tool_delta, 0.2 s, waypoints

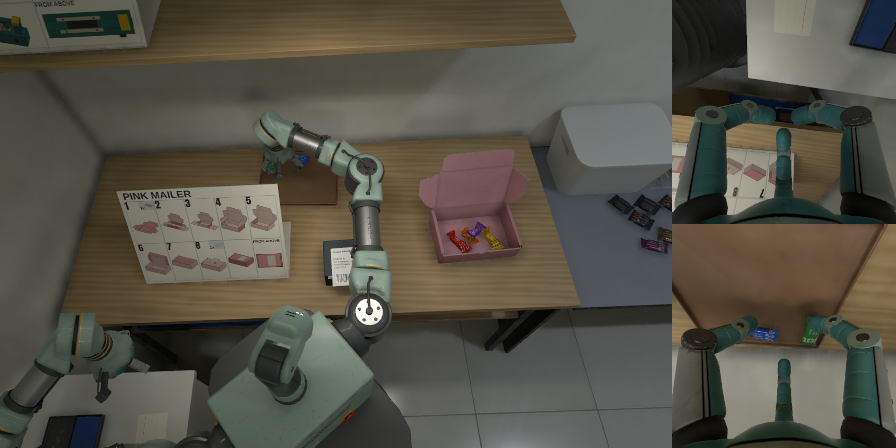R -208 1102 868, 0 96 27, -89 -12 43, 67, tips 0 -42 146, 36 21 147, -36 21 147. L -518 1031 234, 0 100 0, -76 0 -65, 21, tips 0 18 132, 16 -10 133, -16 -9 133. Base. Camera 1192, -3 86 50, 100 4 0

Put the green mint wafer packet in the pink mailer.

R486567527499498504501t500499500i500500500m500500500 L500500500500500500499t500499500i500500500m499500500 B500500500
